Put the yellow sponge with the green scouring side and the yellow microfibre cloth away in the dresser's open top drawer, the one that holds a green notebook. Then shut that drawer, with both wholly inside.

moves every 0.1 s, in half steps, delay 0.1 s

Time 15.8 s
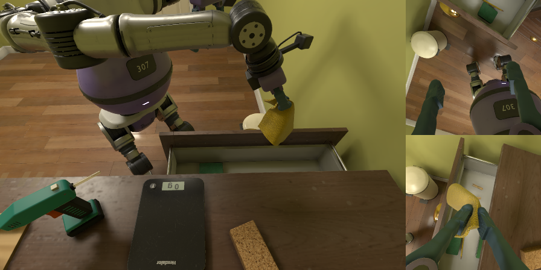C551 R550579336554584501501500400004e441536339 L504559381500600500430500429100e537518452

hold
hold
hold
hold
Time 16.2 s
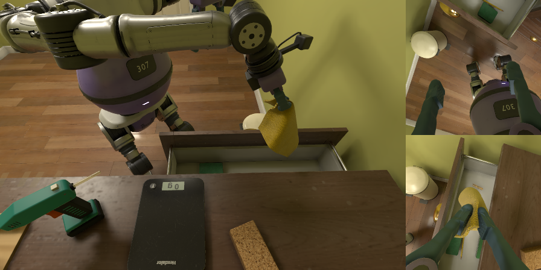C551 R550579336554584501501500400004e441536339 L504559381500600500430500429100e537518452

hold
hold
hold
hold
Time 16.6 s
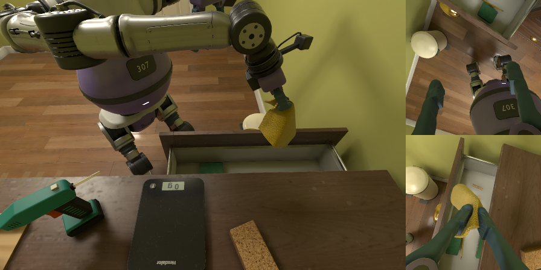C551 R550579336554584501501500400004e441536339 L504559381500600500430500429100e537518452

hold
hold
hold
hold
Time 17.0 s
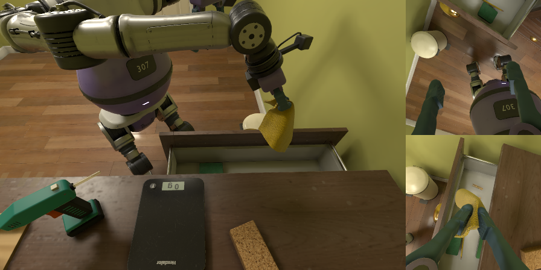C551 R550579336554584501501500400004e441536339 L504559381500600500430500429100e537518452

hold
hold
hold
hold
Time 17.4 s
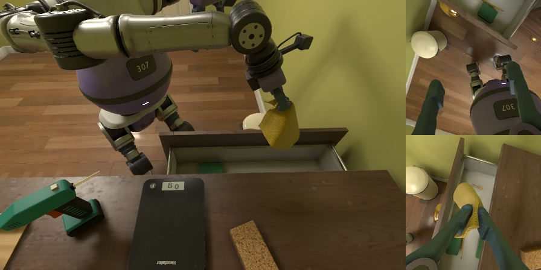C551 R550579336554584501501500400004e441536339 L504559381500600500430500429100e537518452

hold
hold
hold
hold
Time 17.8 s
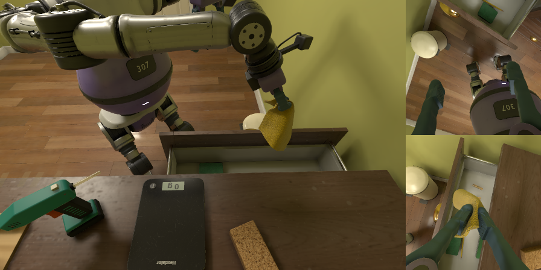C551 R550579336554584501501500400004e441536339 L504559381500600500430500429100e537518452

hold
hold
hold
hold
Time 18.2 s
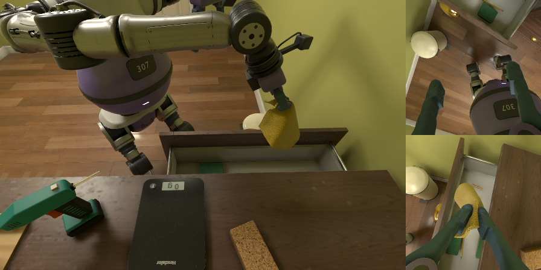C551 R550579336554584501501500400004e441536339 L504559381500600500430500429100e537518452

hold
hold
hold
hold
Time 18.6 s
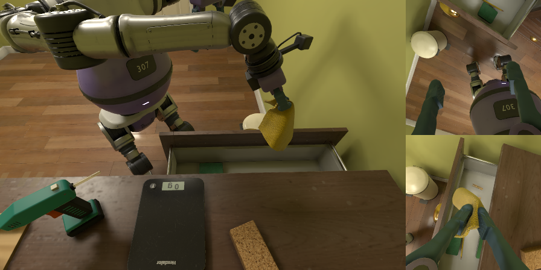C551 R550579336554584501501500400004e441536339 L504559381500600500430500429100e537518452

hold
hold
hold
hold
